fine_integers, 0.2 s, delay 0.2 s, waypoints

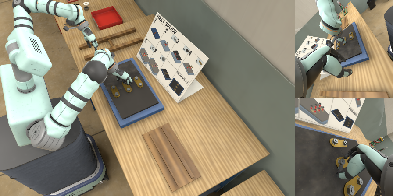R 512 15 898, 1 -2 -100, 63 -78 2, 15, tips 14 20 91, 14 58 92, 6 37 62. L 426 247 1000, 0 -1 -100, -43 90 -1, 17, tips 13 -19 104, 13 -60 105, 5 -37 62. Base. Camera 287 -716 1887, 25 50 -83, 90 -44 0
51231,1493,89814,29388,10371,29,1497,1417,2008,9051,1401,5832,9191,562,3698,6188,42635,24704,100017,-6914,30630,-110,1733,1297,-1857,10416,1258,-6049,10524,538,-3650,6208,0,0,0

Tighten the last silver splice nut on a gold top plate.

51224,1612,89792,28903,11648,55,1500,1332,2002,9082,1388,5824,9194,563,3700,6200,42650,24686,100016,-6837,30648,-73,1803,1332,-1812,10415,1244,-6124,10521,535,-3649,6156,-3,81,-4
